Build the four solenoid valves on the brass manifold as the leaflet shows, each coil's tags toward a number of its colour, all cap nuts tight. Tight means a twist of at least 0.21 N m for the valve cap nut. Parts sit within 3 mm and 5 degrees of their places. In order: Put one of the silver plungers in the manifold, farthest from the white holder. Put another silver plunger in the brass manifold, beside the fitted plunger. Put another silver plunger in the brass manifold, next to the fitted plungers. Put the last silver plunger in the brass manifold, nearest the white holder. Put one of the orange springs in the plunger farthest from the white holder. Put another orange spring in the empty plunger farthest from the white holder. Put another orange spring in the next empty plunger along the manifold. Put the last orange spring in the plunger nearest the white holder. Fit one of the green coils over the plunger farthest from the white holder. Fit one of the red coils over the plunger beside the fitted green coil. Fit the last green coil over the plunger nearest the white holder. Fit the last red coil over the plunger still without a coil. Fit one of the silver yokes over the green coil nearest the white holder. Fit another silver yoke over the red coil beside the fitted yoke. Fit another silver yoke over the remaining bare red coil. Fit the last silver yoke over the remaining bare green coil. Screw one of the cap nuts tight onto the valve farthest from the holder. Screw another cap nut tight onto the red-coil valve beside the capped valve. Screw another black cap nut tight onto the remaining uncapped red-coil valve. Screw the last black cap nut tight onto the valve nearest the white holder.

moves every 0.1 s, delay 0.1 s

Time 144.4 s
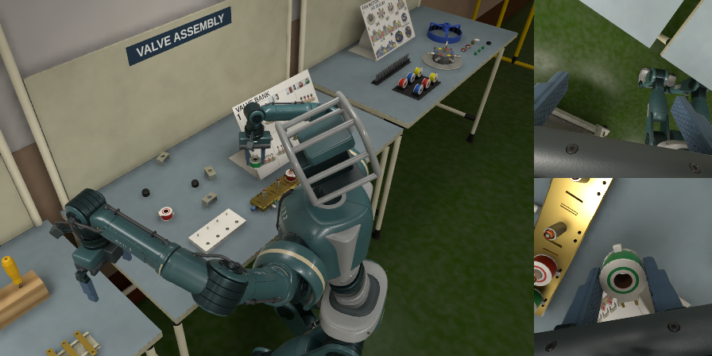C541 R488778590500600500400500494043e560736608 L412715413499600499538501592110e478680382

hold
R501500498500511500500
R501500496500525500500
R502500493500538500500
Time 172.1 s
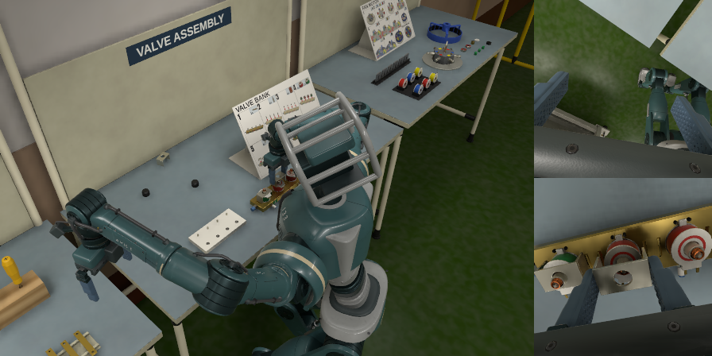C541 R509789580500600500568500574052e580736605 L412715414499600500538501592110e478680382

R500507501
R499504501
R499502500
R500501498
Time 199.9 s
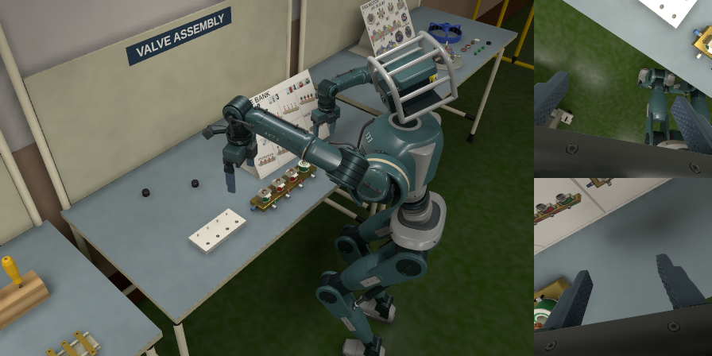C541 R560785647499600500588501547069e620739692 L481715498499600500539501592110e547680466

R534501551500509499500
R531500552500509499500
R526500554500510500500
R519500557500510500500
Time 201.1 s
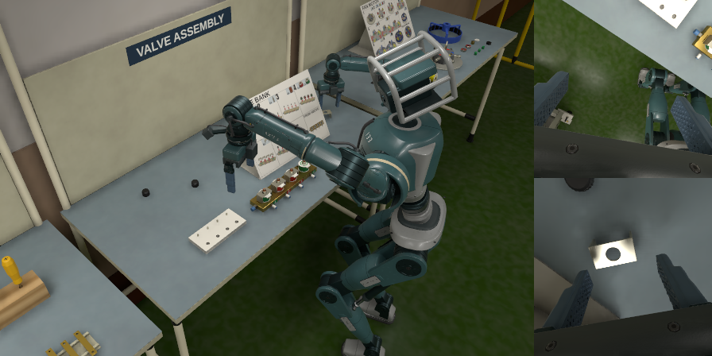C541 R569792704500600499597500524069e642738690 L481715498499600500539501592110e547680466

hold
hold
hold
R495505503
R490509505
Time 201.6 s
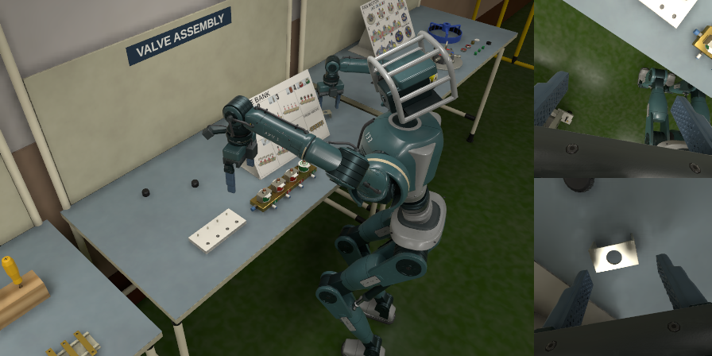C541 R568792704500600500597500524069e642738691 L481715498499600500539501592110e547680466

R492513504
R498514501
R501514500
R500513500500500500492
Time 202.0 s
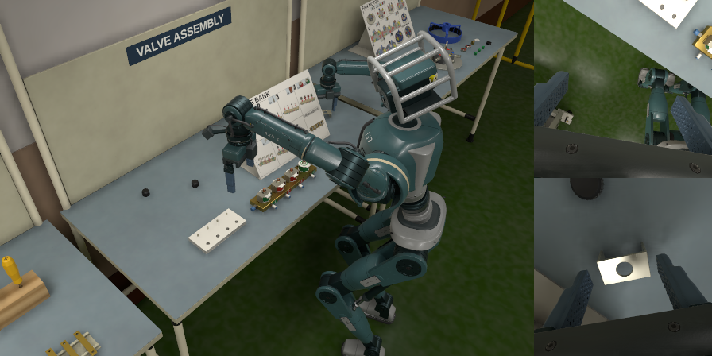C541 R566798706500600500597500524069e639739691 L481715498499600500539501592110e547680466

R500509500
R500504500500500500479
hold
hold
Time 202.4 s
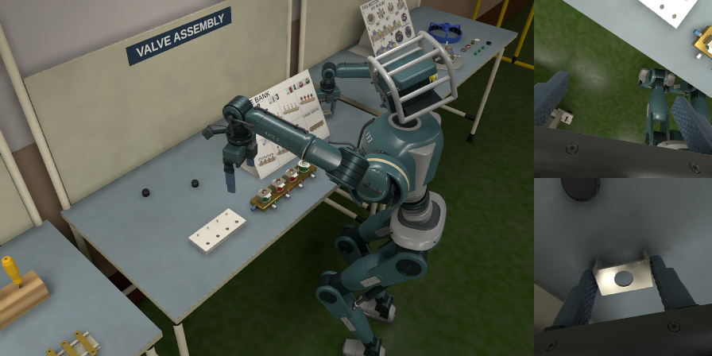C541 R566801706500600500597500524052e639740691 L481715498499600500539501592110e547680466

hold
R500498500
R500492500
R501484498
R508475486500498500500
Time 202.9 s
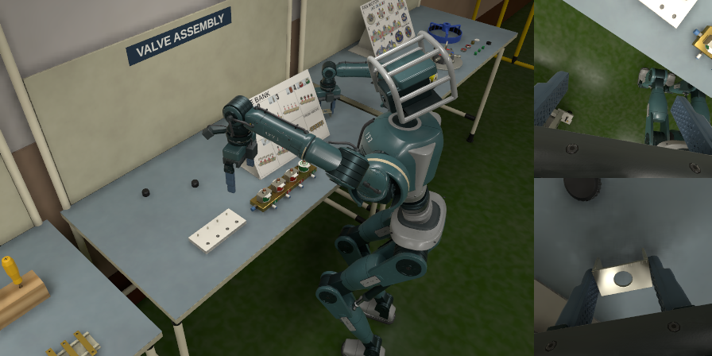C541 R566799706500600500597500524052e639740691 L481715498499600500539501592110e547680466

R515470472500496500500
R521476456500493500500
R523487445500490499500
R513493439500488499500
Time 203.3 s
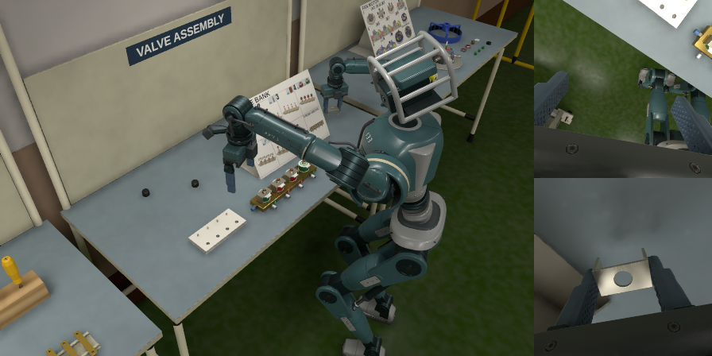C541 R574788688500600501594500534052e649735689 L481715498499600500539501592110e547680466

R499495437499488499500
R486495438499488500500e468506509
R477495439499488500500e452505510
R470494441500488500500
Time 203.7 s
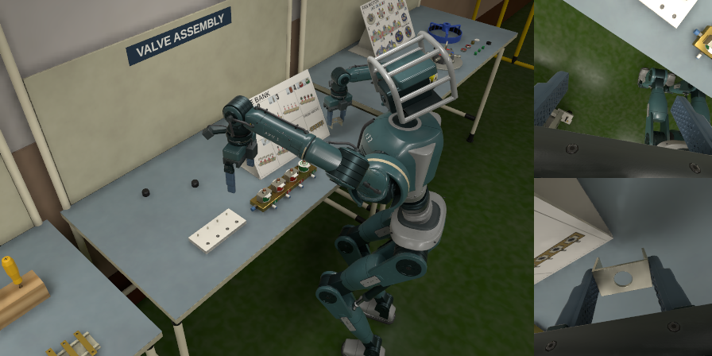C541 R569786661500600500587500550052e637737691 L481715498499600499539501592110e547680466

R467495444500488500500
R465495446499488500500
R464495446499488500500e428501488
R465494446500488500500
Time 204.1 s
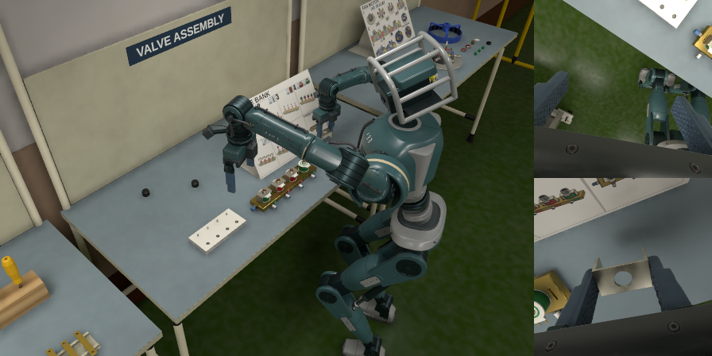C541 R554783637500600500576500565052e606739690 L481715498499600499539501592110e547680466

R465495446500489500500
R465497446499493501500
R467500449499496501500
R475507462
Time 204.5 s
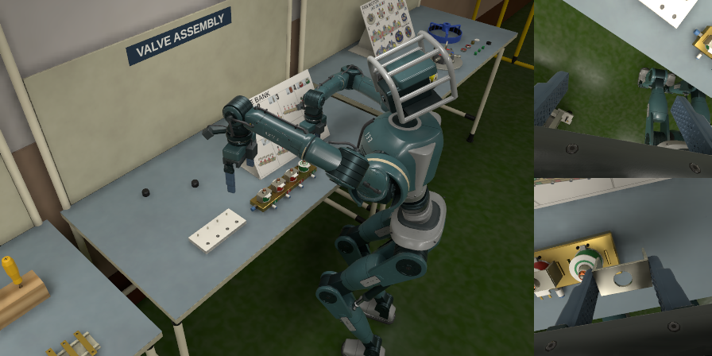C541 R540782617500600500568500573052e584739680 L481715498499600499539501592110e547680466

R484513476
R493512490
R498506498
R500502500
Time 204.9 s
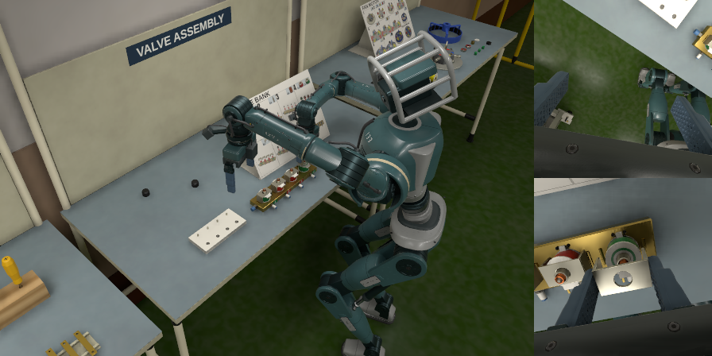C541 R534786608500600500568500574052e573742671 L481715498499600500539501592110e547680466

hold
hold
hold
R500506501
R500513501500501500500e502503502
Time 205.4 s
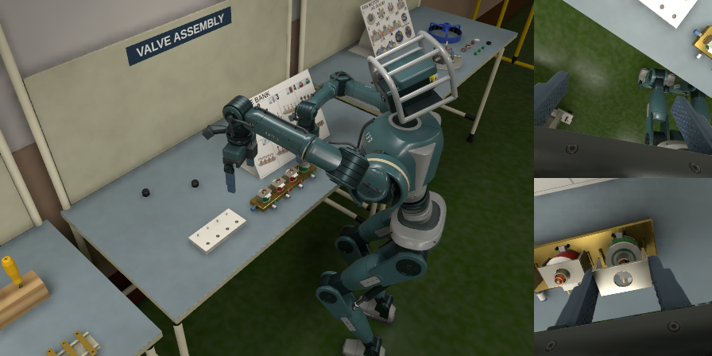C541 R535787608500600500568500574052e573742671 L481715498499600500539501592110e547680466

R500515500
R500511500
R500507500
R499504501
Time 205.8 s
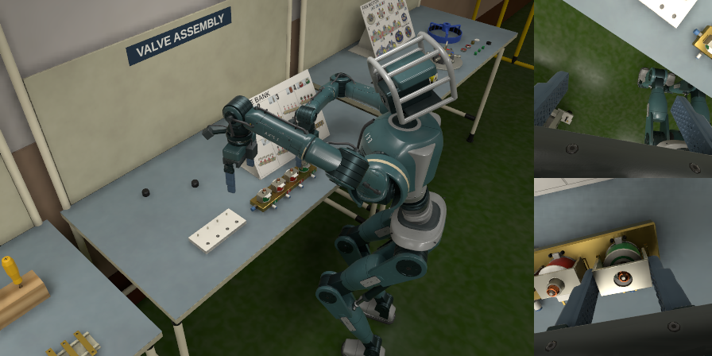C541 R535792608500600500568500573052e574744672 L481715498499600500539501592110e547680466

R499502500
R499501499
R500500499
R501500499
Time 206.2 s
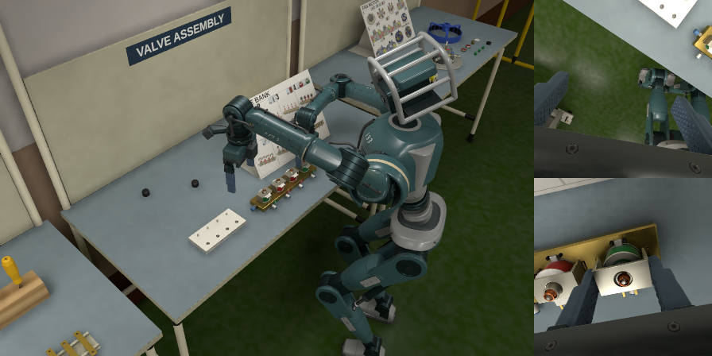C541 R534793608500600500568500573052e573744671 L481715498499600500539501592110e547680466

R501500500
R501500501
R500501501
R499502500
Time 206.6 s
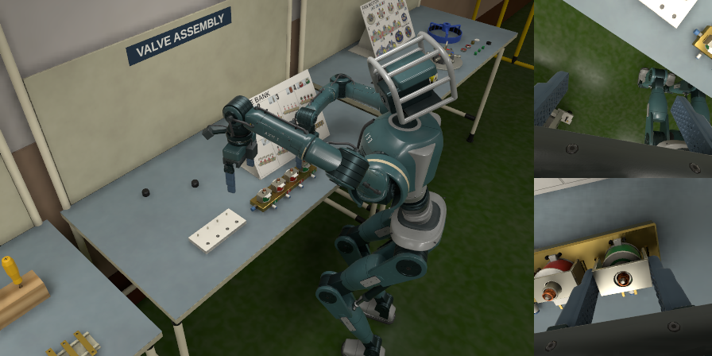C541 R535793608500600500568500573052e574744672 L481715498499600500539501592110e547680466

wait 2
R500500500
hold
R500501500
R500503500
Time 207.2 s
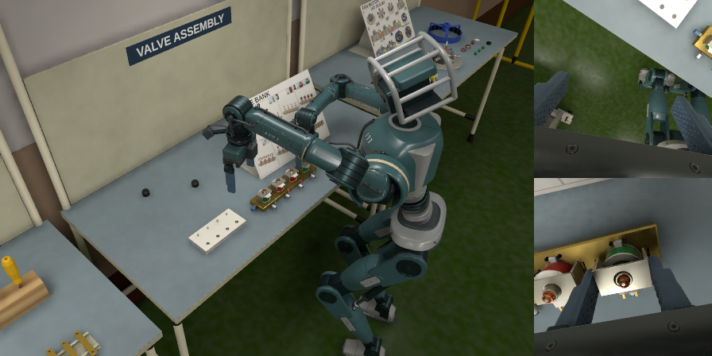C541 R535794608500600500568500573052e574745672 L481715498499600500539501592110e547680466

R500505500
R500504500
R500502500500500500510
R500501500500500500509
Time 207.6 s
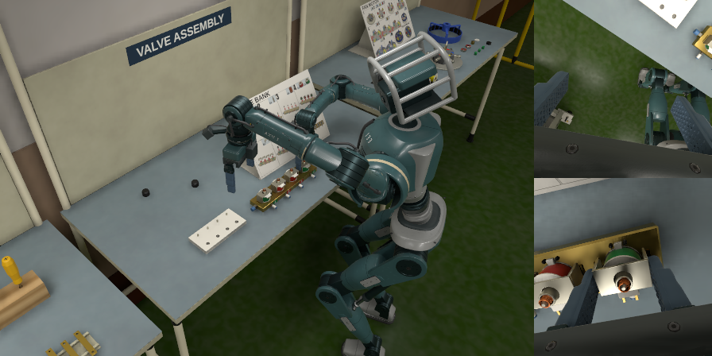C541 R534796608500600500568500573053e574746672 L481715498499600500539501592110e547680466

hold
hold
R500498500
R500488500
R502478503
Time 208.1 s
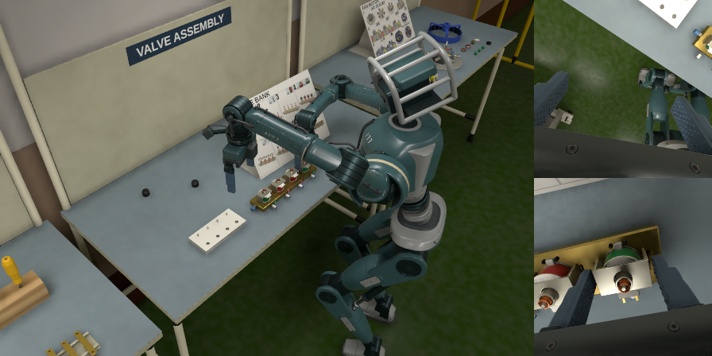C541 R535795608500600500568500573061e574745672 L481715498499600500539501592110e547680466

R510476516500496500500
R520480531500491500483
R528488542500483500500
R531495548500476500500
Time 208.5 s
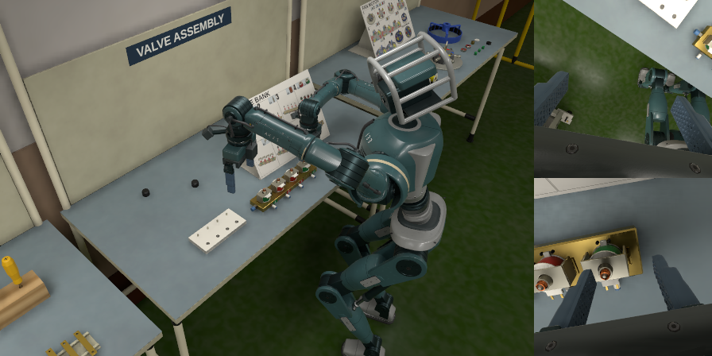C541 R540786617499600500561501579054e585741681 L481715498499600500539501592110e547680466

R533500551500473499500
R534501552500472499500e565496524
R534501552500471500500e569493518
R534500551500471500500
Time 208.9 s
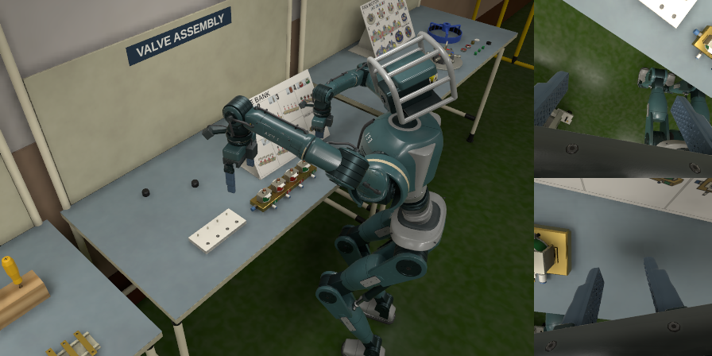C541 R553785636500600500530500595044e606740690 L481715498499600500539501592110e547680466

R533500551500471499500
R530500553500471499500
R525500555500471500500
R520500557501471500500
